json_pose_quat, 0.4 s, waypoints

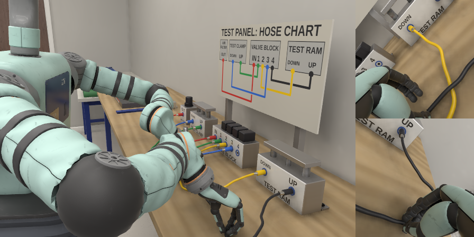R 484 -211 13, 4 -1 -100, 94 -34 4, 0, tips 12 33 104, 21 43 105, 5 46 106. L 438 11 25, -1 1 -100, -96 -30 0, 25, tips 13 -21 104, 20 -58 106, 5 -58 106. Base. Camera 333 -733 411, 9 96 -27, 100 -9 0
{"right": {"position": [0.484, -0.211, 0.013], "rotation": [0.017, 0.818, 0.575, 0.012], "gripper": 0.000, "thumb": [0.012, 0.033, 0.104], "index": [0.021, 0.043, 0.105], "middle": [0.005, 0.046, 0.106]}, "left": {"position": [0.438, 0.011, 0.025], "rotation": [0.002, -0.805, 0.593, 0.005], "gripper": 0.025, "thumb": [0.013, -0.021, 0.104], "index": [0.020, -0.058, 0.106], "middle": [0.005, -0.058, 0.106]}, "base": [0.000, 0.000, 0.000]}

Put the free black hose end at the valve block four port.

{"right": {"position": [0.484, -0.211, 0.012], "rotation": [0.019, 0.820, 0.572, 0.014], "thumb": [0.015, 0.052, 0.097], "index": [0.018, 0.034, 0.101], "middle": [0.004, 0.037, 0.101]}, "left": {"position": [0.454, 0.013, 0.013], "rotation": [0.002, -0.804, 0.594, 0.002]}, "base": [0.000, 0.000, -0.001]}
